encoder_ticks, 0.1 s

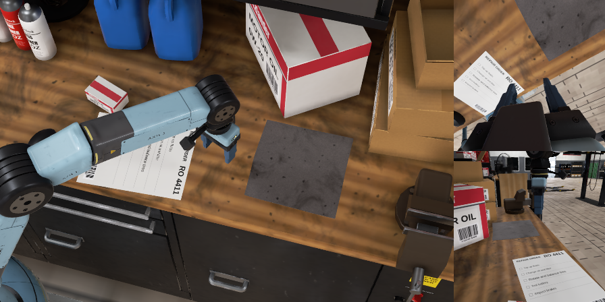R joints -40 24 4 78 -2 78 -22, 660 468 161, -1 0 -100, 92 -40 0, 57. Camera 952 -348 1756, -15 45 -88, 96 27 -3
1591,2326,2097,2932,2029,2938,1796,57

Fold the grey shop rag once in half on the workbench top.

1615,2366,2116,2875,2018,2951,1687,54
